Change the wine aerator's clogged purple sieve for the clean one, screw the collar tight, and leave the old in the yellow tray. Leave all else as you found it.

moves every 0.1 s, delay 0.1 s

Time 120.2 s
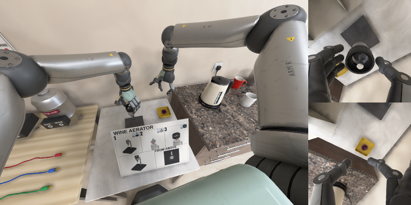C545 R515601381496600503426496567033t500474644i523603629m500525646r477603629e572513330 L460620364500600500406500535067t500543645i523459646m500459646r477459646e424528301

L499499498500445500500e502503501
L499499498500445500500e502503501
L499499498500445500500e503501501
L499499498500445500500e502504502
L499499498500444500500e502503502
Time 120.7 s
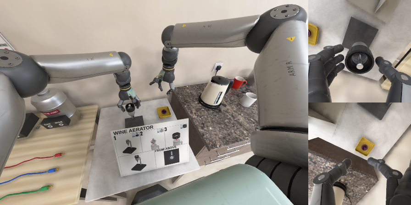C545 R515601381496600503426496567033t500474644i523603629m500525646r477603629e572513330 L460620364500600500422500437067t500543645i523459646m500459646r477459646e424528301

L499500498500444500500e503501501
L499500498501446500500e501502501
L499500498501454500500e502501501
L499499498500466500500
L500499498500480500500
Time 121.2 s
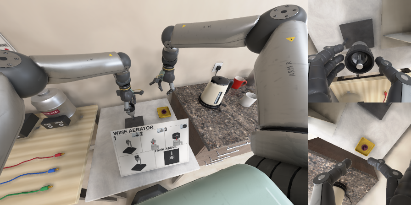C545 R515601381496600503426496567033t500474644i523603629m500525646r477603629e572513330 L460620364500600500505500400067t500543645i523459646m500459646r477459646e424528301

hold
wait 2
Lt500496500i500504500m500504500r500504500
L499500498t500493500i500507500m500507500r500507500
Lt500490500i500510500m500510500r500510500
Lt500489500i500510500m500510500r500510500
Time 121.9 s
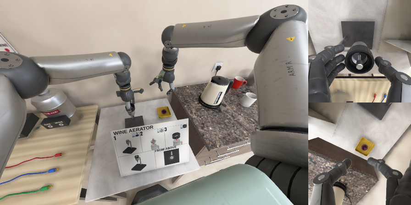C545 R515601381496600503426496567033t500474644i523603629m500525646r477603629e572513330 L460620364500600500516500401062t500541645i523462646m500462646r477462646e424529301

Lt500494500i500502500m500503500r500502500
L499499498500502500500t500486497i500504499m500507499r500504499
L499499498500513500500t500476493i500508498m500513497r500508498
L499500499500528500500t500475492i500510498m500515497r500510498
L499500499500542500500t500472491i500513497m500522495r500513497
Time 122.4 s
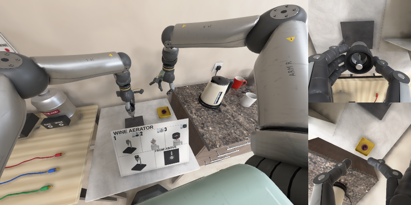C545 R515601381496600503426496567033t500474644i523603629m500525646r477603629e572513330 L460620364500600500508500400052t500534645i523470646m500464647r477471646e424528302

L500499500500551500500e510488498
L500499500500555500500
L500499499500556499500r500510498
L500499499500556499500i500511498
L500499498500556500500
